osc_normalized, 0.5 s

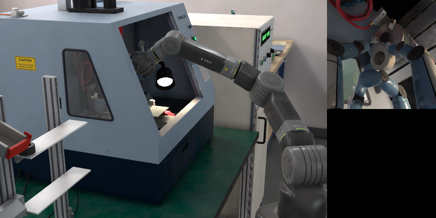R 372 -638 421, 59 -56 -58, -42 40 -82, 1, tips 0 -37 147, 26 0 149, 0 -21 94, -26 0 149. Camera 890 950 849, -38 -87 -32, -92 40 -1

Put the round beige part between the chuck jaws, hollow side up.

[0.085, -0.102, -0.051, 0.000, 0.000, 0.000, 1.00, 0.000, 0.000, 0.000, 0.000, 0.000, 0.000, 0.000, 0.000, 0.000, 0.000, 0.000, 0.000]
